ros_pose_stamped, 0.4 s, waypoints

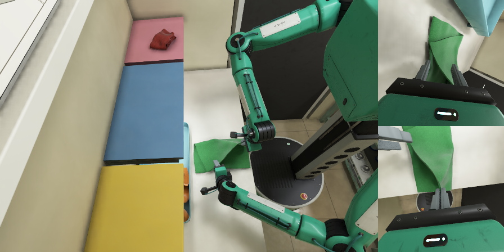R 434 75 163, 14 -24 -96, 13 -96 26, 3. L 565 163 71, 13 -72 -68, 10 -67 73, 55. Base. Camera 631 468 1027, 6 -50 -86, -100 2 -8
right_pose: {position: {x: 0.4336, y: 0.0746, z: 0.1633}, orientation: {x: 0.987, y: 0.076, z: 0.060, w: 0.127}}
right_gripper: {position: 0.0026}
left_pose: {position: {x: 0.5653, y: 0.1627, z: 0.0713}, orientation: {x: 0.913, y: 0.073, z: 0.040, w: 0.399}}
left_gripper: {position: 0.0547}
base: {forward: 0.0000, left: 0.0000, turn_left: 0.000}

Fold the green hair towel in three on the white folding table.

right_pose: {position: {x: 0.4343, y: 0.0751, z: 0.1629}, orientation: {x: 0.987, y: 0.076, z: 0.060, w: 0.127}}
right_gripper: {position: 0.0021}
left_pose: {position: {x: 0.5493, y: 0.1420, z: 0.0608}, orientation: {x: 0.909, y: 0.080, z: 0.035, w: 0.408}}
left_gripper: {position: 0.0586}
base: {forward: -0.0002, left: 0.0002, turn_left: 0.000}
